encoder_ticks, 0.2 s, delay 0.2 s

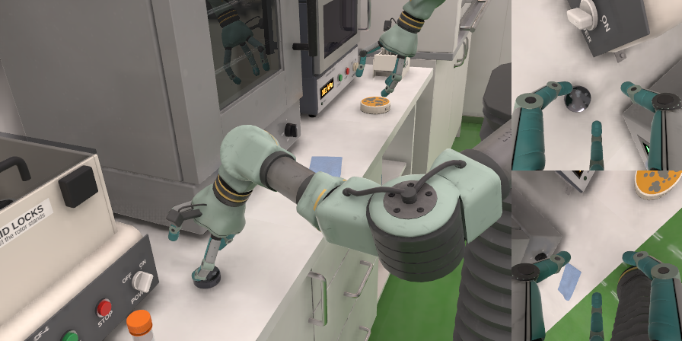R joints 116 55 -125 130 -132 70 53, 479 -251 160, 43 7 -90, -89 -13 -43, 87, tips 0 -51 147, 44 25 147, -45 26 147. L joints 53 57 -56 91 -150 78 15, 610 419 59, 52 5 -85, 85 9 52, 81, tips 0 48 147, 42 -25 146, -42 -24 147. Torso joints 407. Camera 151 970 582, 45 -76 -47, -88 -47 -9
3367,2677,620,3523,541,2843,2653,87,0,-51,147,44,25,147,-45,26,147,2650,2700,1411,3087,346,2934,2223,81,0,48,147,42,-25,146,-42,-24,147,407

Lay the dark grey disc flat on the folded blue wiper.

3367,2677,620,3523,541,2843,2653,86,0,-52,147,44,26,147,-45,26,147,2625,2685,1415,3049,348,2892,2220,82,0,49,147,43,-25,147,-43,-25,147,407
